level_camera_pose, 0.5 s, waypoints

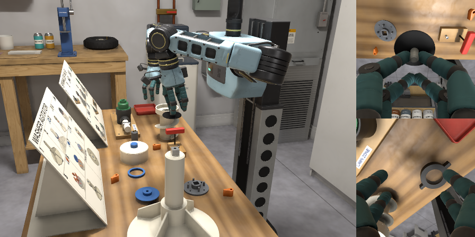R -95 432 1386, 1 100 0, 51 -1 86, 75, tips 19 -46 131, 19 46 131, -19 46 131, -19 -46 131. L 6 337 948, 20 98 5, -27 0 96, 7, tips 19 10 130, 19 -14 131, -19 -7 130, -19 4 130. Base. Camera 568, 1 37 93, 100 -2 0
R476608597501600500551499586075t500500500i500500500m500500500r500500500 L501584487520598505473500596007t500500500i500500500m500500500r500500500 B500500500

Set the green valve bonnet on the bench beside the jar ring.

R465604592500600500580500560075m500498499r500502499 L501584487520598506473500596000t500495498i500510496m500509496r500492496 B500499500
